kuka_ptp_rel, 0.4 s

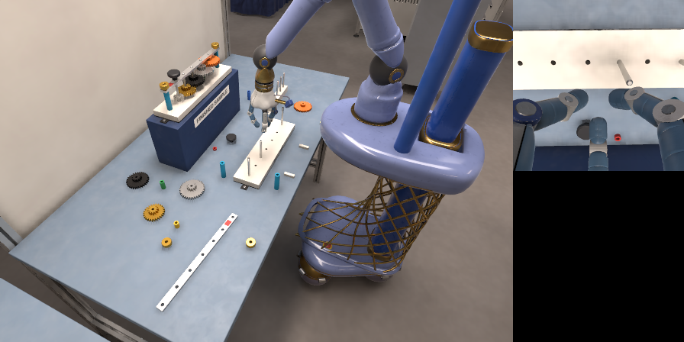R joints -38 25 -9 120 8 35 -38, 399 202 146, 1 1 -100, 47 88 2, 24, tips 0 -20 147, 17 10 147, -17 10 147. Torso joints 589. Base. Camera 14 1005 822, 32 -62 -71, -89 -45 0

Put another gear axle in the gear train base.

PTP_REL {A1 13.30, A2 -2.02, A3 -1.42, A4 1.76, A5 0.54, A6 0.81, A7 -13.01}
GRIP(23.6)
